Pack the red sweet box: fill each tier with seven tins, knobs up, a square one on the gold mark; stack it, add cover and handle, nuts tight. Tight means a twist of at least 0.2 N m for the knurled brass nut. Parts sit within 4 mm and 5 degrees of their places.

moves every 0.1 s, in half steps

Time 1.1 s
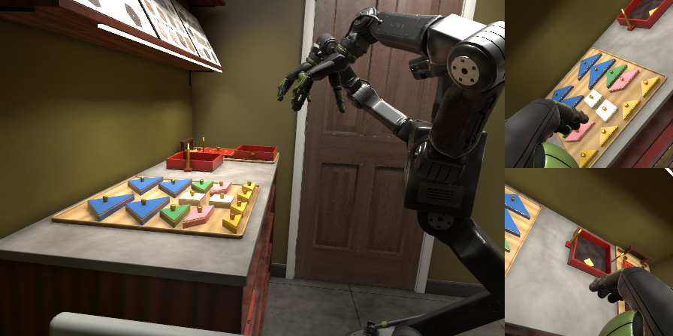C512 R538503561500600500409500541096t515488623i521606624m504606625r487607622l472604602e612497590 L542509464499600500592501461096t515512623i521394624m504394625r487393622l472396602e594483386

R502498502 L502498502
Rm500498500
Ri498500500m500481499r500489501l500498501
Ri496500500m500456485r500458494l502476507
Ri495500500m502445462r502436467l506446496
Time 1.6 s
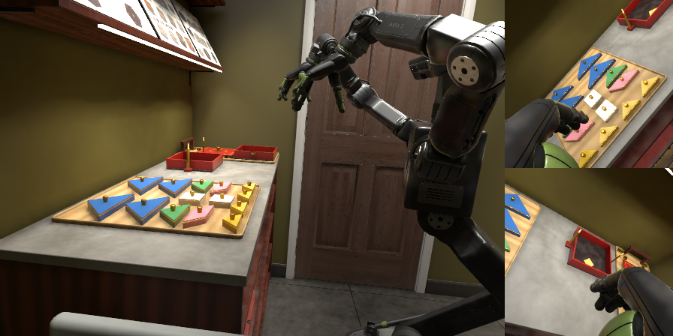C512 R538503561500600500409500541086t515488623i518605624m504573618r487578620l473590608e612497590 L542509464499600500592500461096t515512623i521394624m504394625r487393622l472396602e594483386

Rm502458456r503448447l507438468
Ri498500500m502482468r502476456l504462454
Rl502488462
Rm500499494l500500484
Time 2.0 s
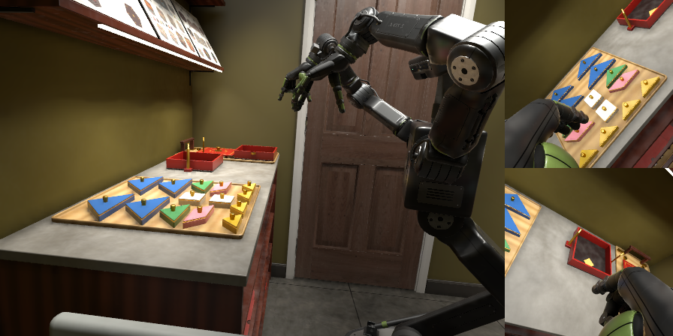C512 R538503561500600500409500541072t515488623i516605624m506544578r490540571l478539563e612497590 L542509464499600500592500461096t515512623i521394624m504394625r487393622l472396602e594483386

Rm500499496r500501495l501500494
Rr500500498l500500498
R502500498498500500500m500500498r500500498
R499502494494498501500r500500498
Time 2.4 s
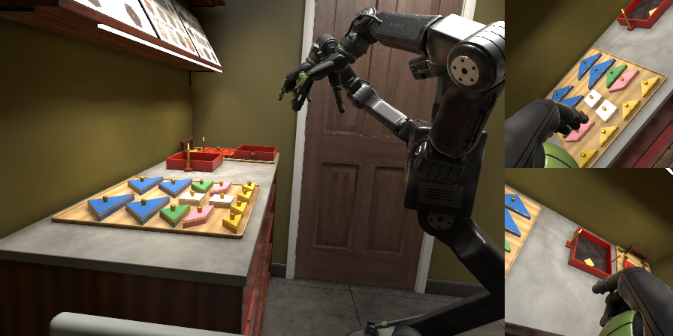C512 R538503561500600499409500541072t515488623i516605624m506543575r490540568l478539560e612497590 L542509464499600500592500461096t515512623i521394624m504394625r487393622l472396602e594483386

R498502490490496502500r500500498e505500503
R498504488486496503500e507498507
R497504484480498502500e507500507
R494504479476496502500e505502507
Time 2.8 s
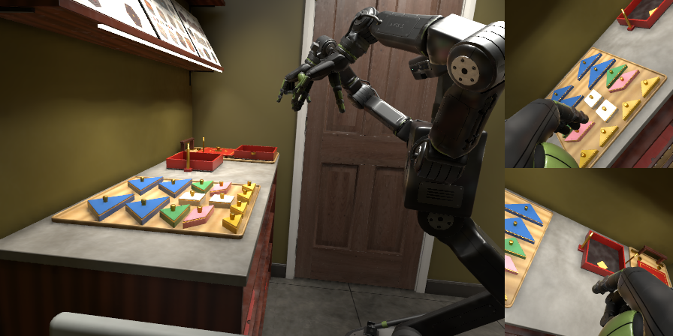C512 R537504558499599489408503539072t515488623i516605624m506544574r490540566l478539560e613497592 L542509464499600500592501461096t515512623i521394624m504394625r487393622l472396602e594483386

R493502475472496503500e506502509
R493502471468496502500e508504511
R493500465462496501500e508504511
R495496460458496502500e510506512
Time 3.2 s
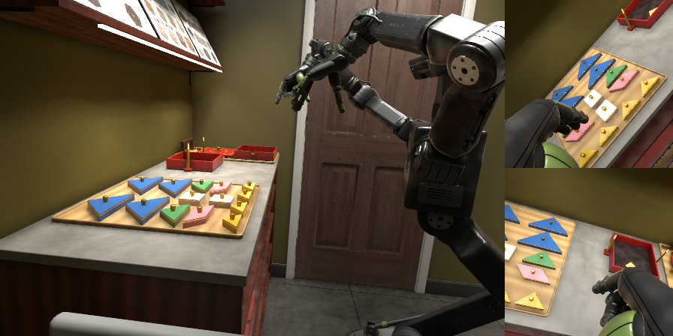C512 R534504549499593462406512533072t515488623i516605624m506544574r490540566l478539560e614498593 L542509464499600500592500461096t515512623i521394624m504394625r487393622l472396602e594483386

R496492458451498501500e511508514
R498488456447498500500e511510514
R499480451443498498500e511510514
R503474449438498495500e509512515
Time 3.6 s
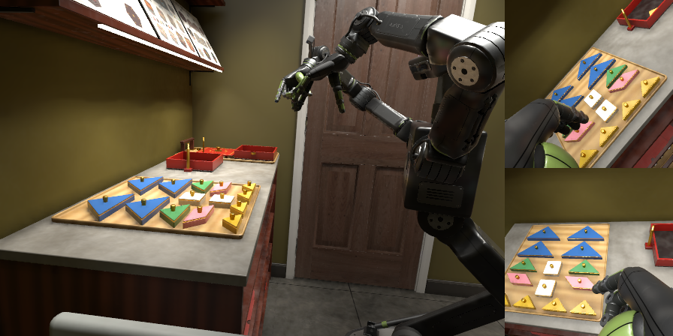C512 R534501537500571429406525524072t515488623i516605624m506544574r490540566l478539560e616500596 L542509464499600500592500461096t515512623i521394624m504394625r487393622l472396602e594484386

R507468448433500492500e507514517
R509464448430500486500e505518517
R511460451428498483500e503520516
R510460455425498477500e503526516
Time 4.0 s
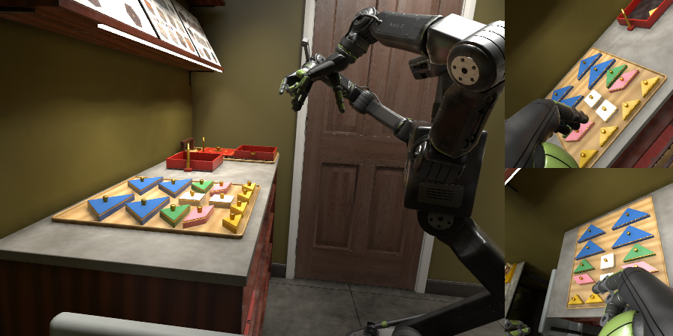C512 R535491525506526404410543506072t515488623i516605624m506544574r490540566l478539560e617503599 L542509464499600500592500461096t515512623i521394624m504394625r487393622l472396602e594483386

R511458459424500471500e501528516
R510458468422500465500e501530516
R506460479420500462500e501534514
R498470490420500454500e499536514
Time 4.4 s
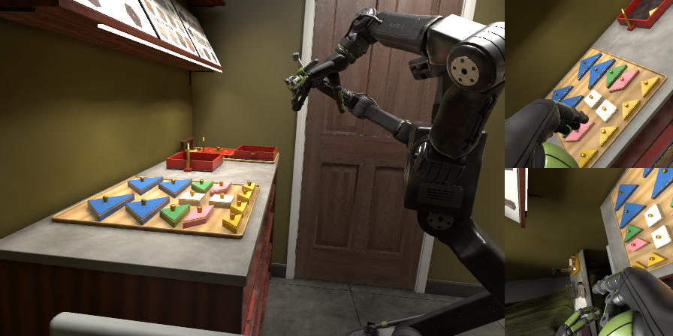C512 R536481519504466406424560475072t515488623i516605624m506544574r490540566l478539560e618509603 L542509464499600500592500461096t515512623i521394624m504394625r487393622l472396602e594484386

R490478502421502447500e499536514
R482490511424504441500e499536514
R471510522427506432500e500540512
R465526529428508428500e502538512
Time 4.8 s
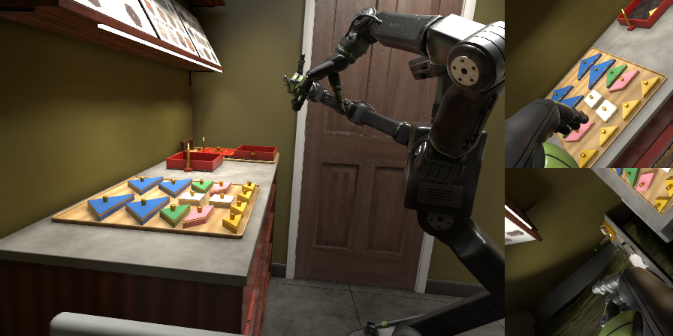C512 R529479523474426438453566441072t515488623i516605624m506544574r490540566l478539560e617517605 L542509464499600500592500461096t515512623i521394624m504394625r487393622l472396602e594484386

R458544534431510423500e502534512
R454556537435510421500e502528510
R453568541438512420500
R455576543440512417500
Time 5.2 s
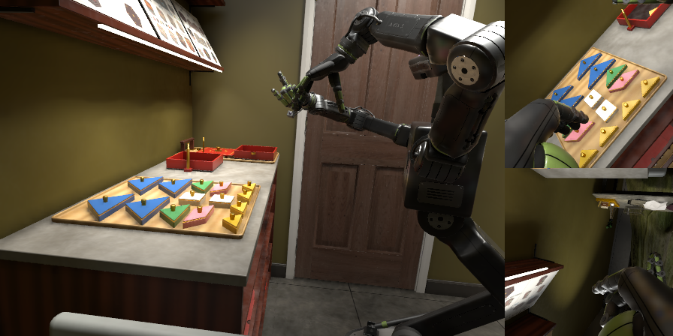C512 R517493533427436478482549415072t515488623i516605624m506544574r490540566l478539560e618523607 L542509464499600500592500461096t515512623i521394624m504394625r487393622l472396602e594483386

R461572544440514417500
R468568545442516417500e504494501
R474558547443518421500e504490499
R482550546442518425500e504484499
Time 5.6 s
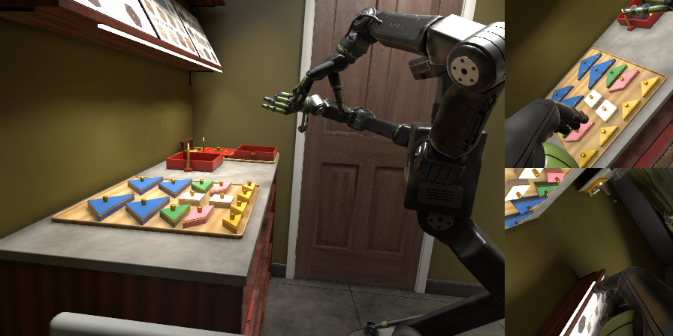C512 R509510544401487507491515402072t515488623i516605624m506544574r490540566l478539560e619523608 L542509464499600500592500461096t515512623i521394624m504394625r487393622l472396602e594484386

R490540545440520428500e504480497
R498530545442522429500e506476497
R508528543445522431500e508476499
R522520543447524434500e510474500
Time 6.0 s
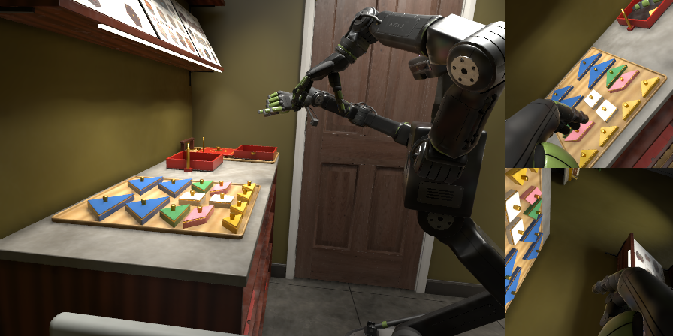C512 R510519553411543516473481406072t515488623i516605624m506544574r490540566l478539560e620519607 L542509464499600500592500461096t515512623i521394624m504394625r487393622l472396602e594483386

R534524542449524434500e514476501
R546530542457522433500e519480505
R558532540466520437500e521484506
R564532537475518444500e522488508
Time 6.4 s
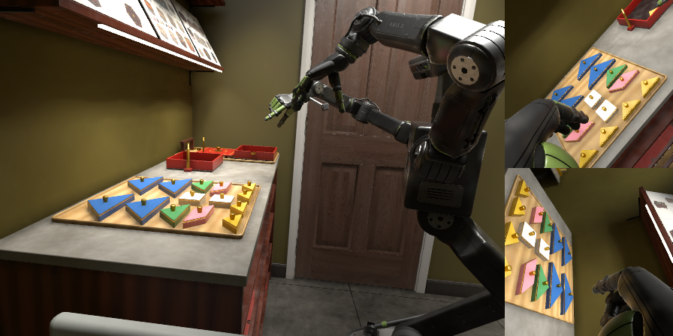C512 R522528562444582509447473419072t515488623i516605624m506544574r490540566l478539560e624514608 L542509464499600500592500461096t515512623i521394624m504394625r487393622l472396602e594483386

R564534537480514449500e522494508
R563528533485510454500
R560528530490508459500
R558524528493506465500
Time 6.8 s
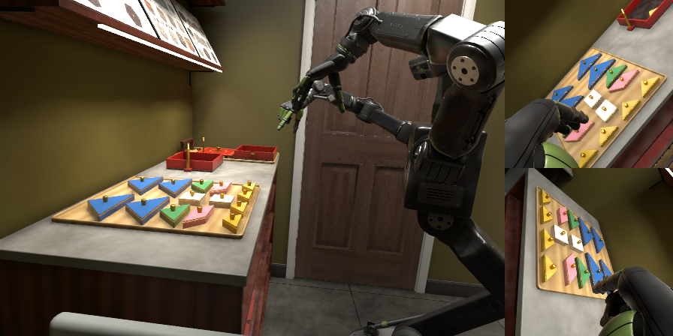C512 R536535568474597503434485426072t515488623i516605624m506544574r490540566l478539560e629514610 L542509464499600500592500461096t515512623i521394624m504394625r487393622l472396602e594484386

R553520525494504469500
R548514520497504472500
R542512517498502476500
R535508514498502480500
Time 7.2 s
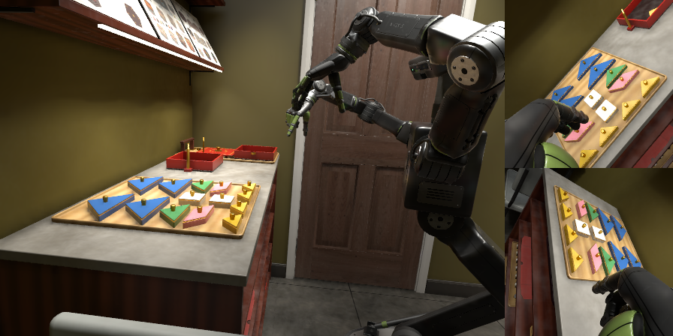C512 R547538573493600501431496428072t515488623i516605624m506544574r490540566l478539560e632514612 L542509464499600500592500461096t515512623i521394624m504394625r487393622l472396602e594484386

R526506509497502486500
R520504507498500490500
R513502504499500494500
hold
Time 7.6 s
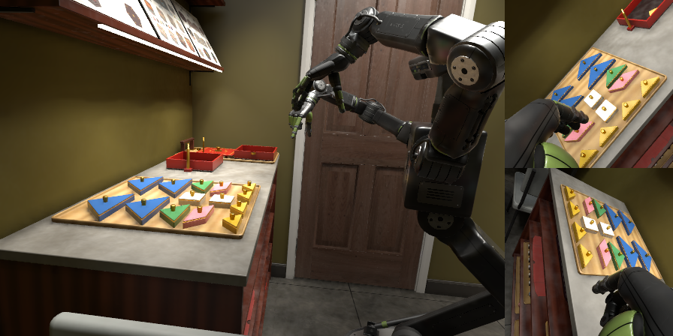C512 R550539574500600500430500428072t515488623i516605624m506544574r490540566l478539560e633515613 L542509464499600499592500461096t515512623i521394624m504394625r487393622l472396602e594484386

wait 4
R502496500
hold
hold
hold
R502496500 L502496500
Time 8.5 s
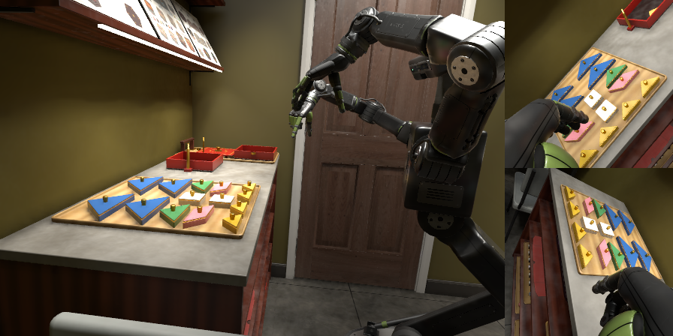C512 R550539574500600500430500428072t515488623i516605624m506544574r490540566l478539560e633515613 L542509464499600500592500461096t515512623i521394624m504394625r487393622l472396602e594484386

R502484500e502482500 L502484500e500486500
R502468500e502464500 L502468500e500470500
R502454500e500456498 L502456500e500458500
R502448500e496456499 L502448500e502454502
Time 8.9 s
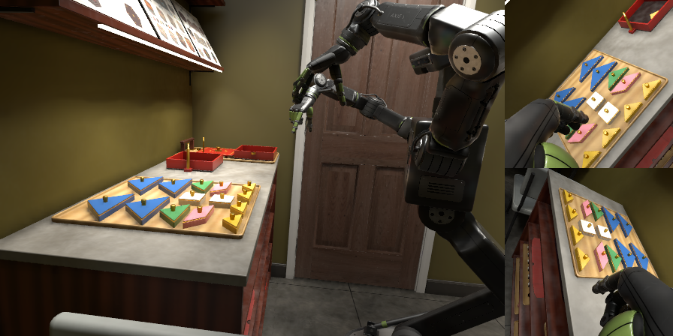C512 R550534574500600500430500428072t515488623i516605624m506544574r490540566l478539560e633508612 L542504464499600500592501461096t515512623i521394624m504394625r487393622l472396602e594478386

R502450500e498454498 L502448500e500454502
R500454500e498454498 L502452500e500456502
R502458500e498458500 L502458500e500460500
R502456500e498460500 L502458500e500460500
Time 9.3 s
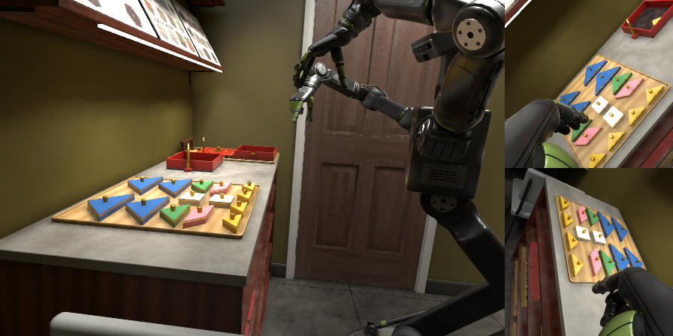C512 R550523574500600500430500428072t515488623i516605624m506544574r490540566l478539560e633499612 L542493464499600499592500461096t515512623i521394624m504394625r487393622l472396602e594468387

R502458500e498460500 L502458500e500460500
R502460500e500460500 L502460500e500460500
R502470500e500464502 L502468500e499464496
R502482500e500476502 Le499476494
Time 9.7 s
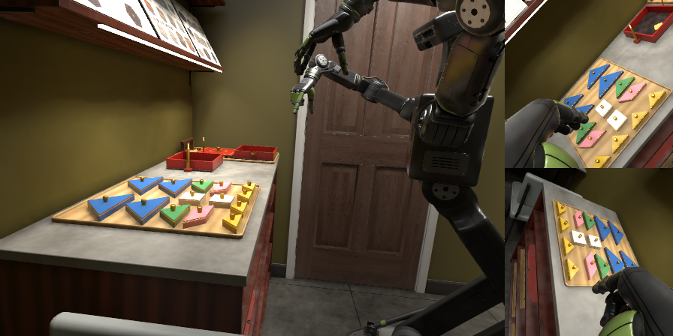C512 R550515574500600500430500428072t515488623i516605624m506544574r490540566l478539560e633490612 L542485464499600499592500461096t515512623i521394624m504394625r487393622l472396602e594460386

hold
hold
hold
hold
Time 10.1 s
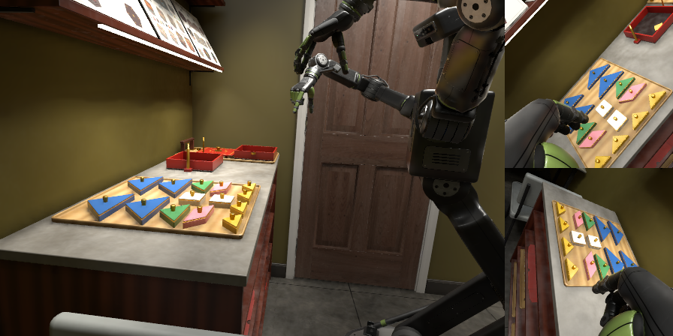C512 R550515574500600500430500428072t515488623i516605624m506544574r490540566l478539560e633489613 L542485464499600500592500461096t515512623i521394624m504394625r487393622l472396602e594459386

hold
L502496500 B502500504
B507499514
B514498526
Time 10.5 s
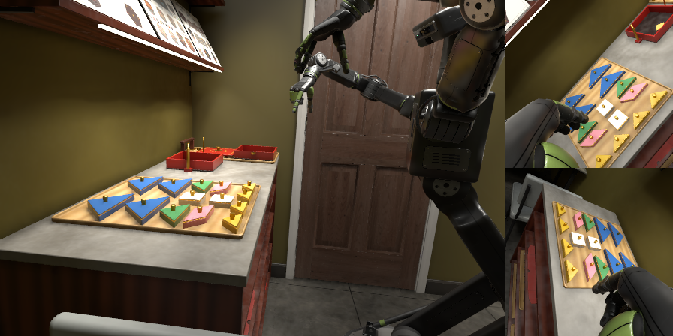C512 R548514573499600500431499427072t515488623i516605624m506544574r490540566l478539560e630489613 L542484463499600500593501462096t515512623i521394624m504394625r487393622l472396602e595459386

B520498537
B526498547
B531498555
B535498564
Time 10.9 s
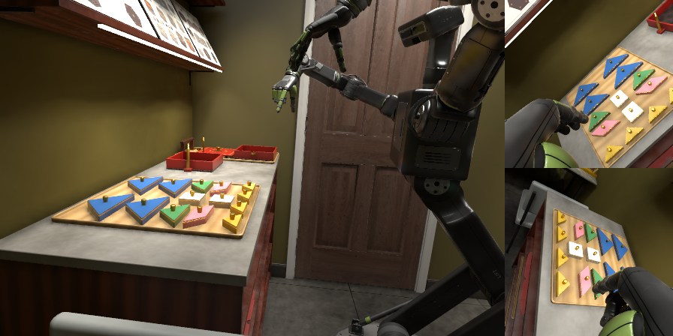C512 R532514566499600500440499420072t515488623i516605624m506544574r490540566l478539560e604489614 L537484456499600499596501473096t515512623i521394624m504394625r487393622l472396602e599459385

B538498570
B540497575
B542497578
B543498579
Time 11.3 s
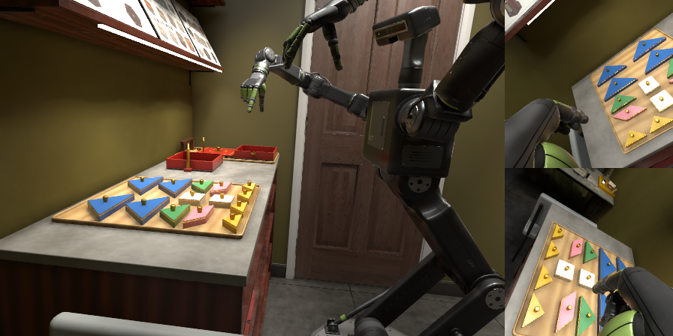C512 R498514543500600500461500408072t515488623i516605624m506544574r490540566l478539560e561489609 L530484438499600499600500497096t515512623i521394624m504394625r487393622l472396602e607459384

B543498578
B541498576
B539498573
B536498567
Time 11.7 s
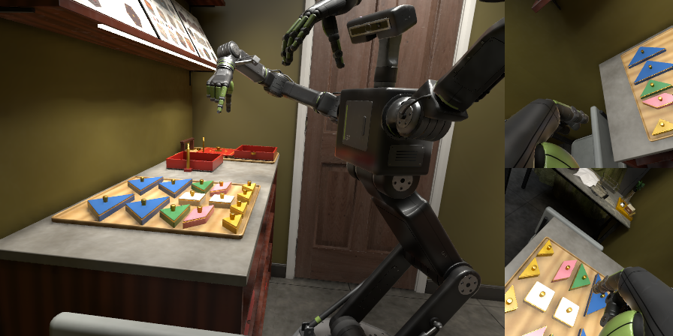C512 R472515515500600500483500401072t515488623i516605624m506544574r490540566l478539560e519489594 L528484420500600499598500520096t515512623i521394624m504394625r487393622l472396602e616459385

B532497560
B527498551
B522498541
B516498530
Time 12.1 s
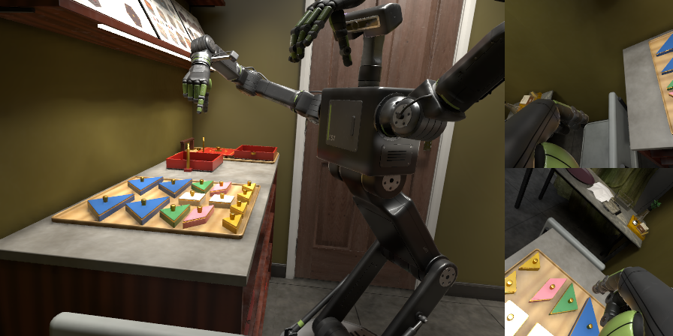C512 R460515495500600500498500400072t515488623i516605624m506544574r490540566l478539560e493489578 L529484409500600499594500534096t515512623i521394624m504394625r487393622l472396602e621459387

B510499519
B504500508
hold
hold
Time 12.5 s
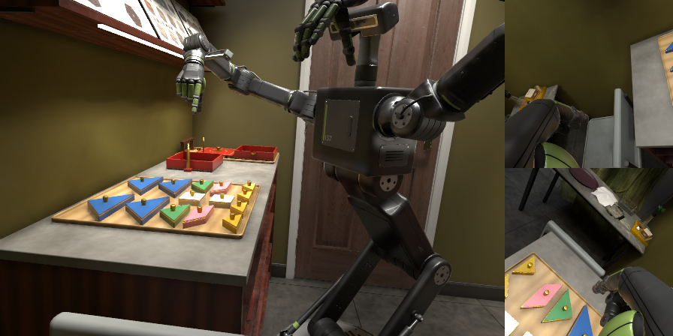C512 R457514488500600500502500400072t515488623i516605624m506544574r490540566l478539560e488489574 L530484405500600499592500538096t515512623i521394624m504394625r487393622l472396602e623459388

hold
hold
hold
hold
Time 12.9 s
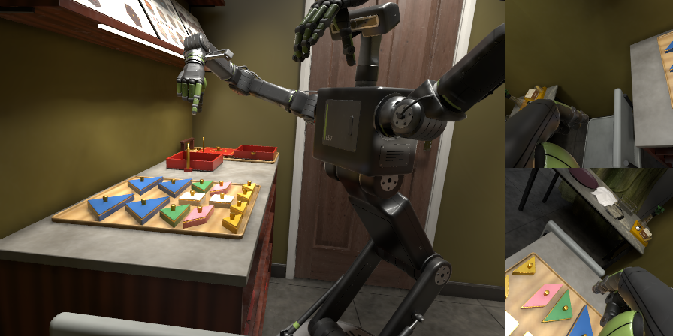C512 R457514488500600500502500400072t515488623i516605624m506544574r490540566l478539560e488489574 L530484405500600499592500538096t515512623i521394624m504394625r487393622l472396602e622459388

hold
hold
R502512502t500511501i500489501
R500530502
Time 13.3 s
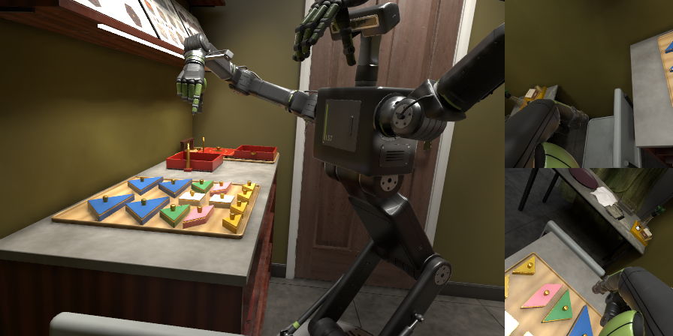C512 R457515488500600500502500400068t515490624i516603625m506544574r490540566l478539560e488490574 L530484405500600499592501538096t515512623i521394624m504394625r487393622l472396602e622459388

R498550500t500513501i500486501
R496564501t500512500i500487500
R498580500t500513500i500486500
R498590500t500512500i500488500e498532511
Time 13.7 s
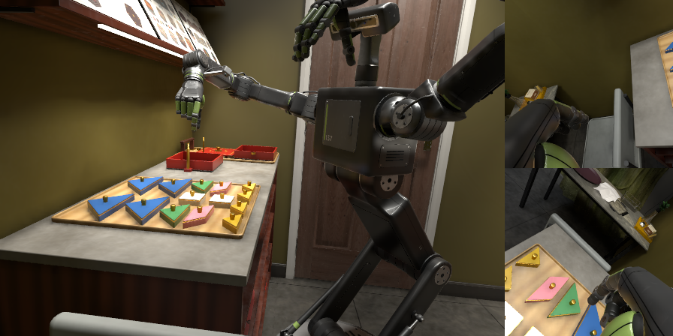C512 R457529488500600500502500400042t515507624i516584625m506544574r490540566l478539560e487496576 L530484405500600499592500538096t515512623i521394624m504394625r487393622l472396602e622459388

R498596498t500512500i500488500e498532509
R498598498t500511500i500488500e497536507
R496598501t500509500i500495500e497538505
R496594501t500508500i499496500
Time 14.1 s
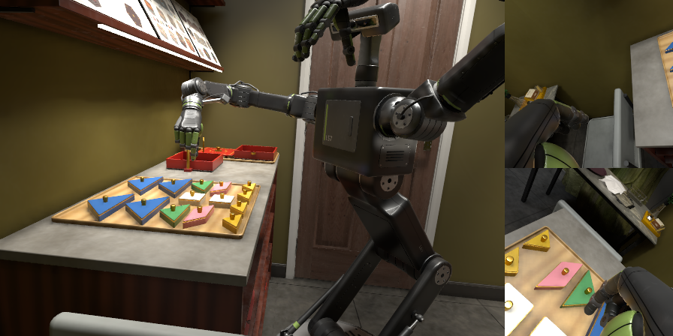C512 R455551487500600500502500400022t515520624i516571625m506543574r490540566l478539560e486504578 L530484405500600499592500538096t515512623i521394624m504394625r487393622l472396602e622459388

R496580501t500502499i500495499
R496568501t501513497i502482496m500500498r500501498l501501498
R498548500t500504499i500496499m501500500r500501500l501500500
R500532500t501515497i501488497m500500498r500501498l501501498
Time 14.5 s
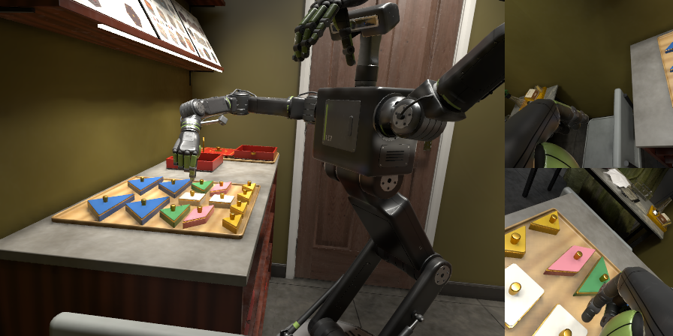C512 R454566487500600500502500400006t516530623i517559623m506543573r490540565l479539559e486511577 L530484405500600499592500538096t515512623i521394624m504394625r487393622l472396602e622459388

R500514500t499495501i498509502m500500501r500500501l500500501
hold
Rt499491502m500500502
hold
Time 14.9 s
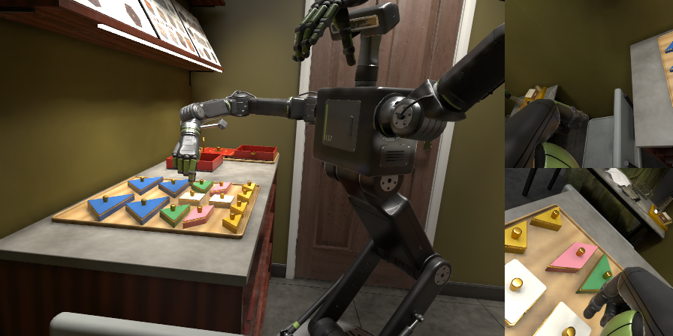C512 R454568487500600500502500400014t515526624i515567625m506543574r490540566l479539559e486512577 L530484405500600499592500538096t515512623i521394624m504394625r487393622l472396602e622459388

R502498502
R502504502
R502508502
R500510500
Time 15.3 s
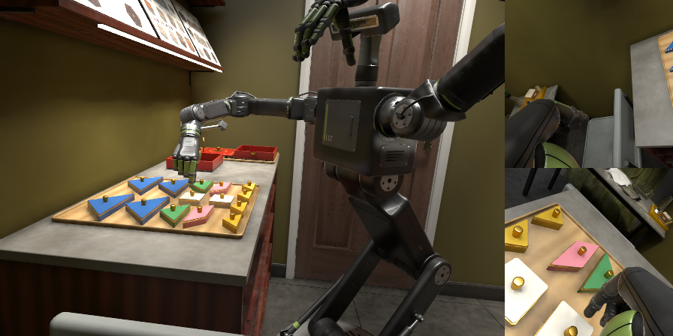C512 R454570487500600500502500400016t515525624i515568625m506543574r490540566l479539559e486512577 L530484405500600499592500538096t515512623i521394624m504394625r487393622l472396602e622459388

R500510500
R502510502
R502508502
R500508502
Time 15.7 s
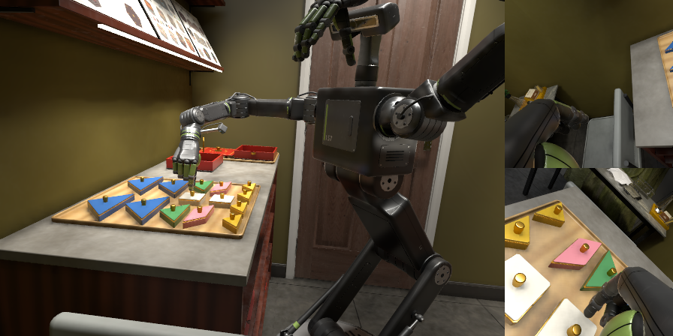C512 R454572487500600500502500400016t515525624i515568625m506543575r490540566l479539559e485513577 L530484405500600499592500538096t515512623i521394624m504394625r487393622l472396602e622459388

R500510500
R500510500e497496496
R500508500e500496498
R502506500
